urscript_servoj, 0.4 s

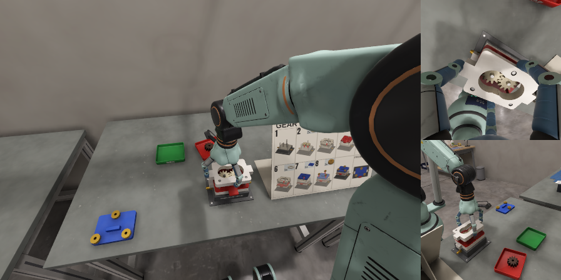R joints -8 4 115 -2 50 105, 378 50 120, -1 0 -100, -11 -99 0, 103, tips 0 -59 147, 51 30 147, -52 30 147. Torso joints 187. Base. Camera 56 188 619, 69 -19 -70, -27 -96 0
servoj([-0.1326, 0.0703, 2.0143, -0.0328, 0.8790, 1.8365])
rq_move(70)
set_thumb([0.000, -0.059, 0.147])
set_index([0.051, 0.030, 0.147])
set_middle([-0.052, 0.030, 0.147])
set_torso([0.187])
set_base([0.000, 0.000, 0.0000])

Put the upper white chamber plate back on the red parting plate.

servoj([-0.1323, 0.0871, 2.0273, -0.0349, 0.8492, 1.8379])
rq_move(97)
set_thumb([0.000, -0.052, 0.148])
set_index([0.034, 0.023, 0.146])
set_middle([-0.034, 0.023, 0.146])
set_base([0.000, 0.000, -0.0001])
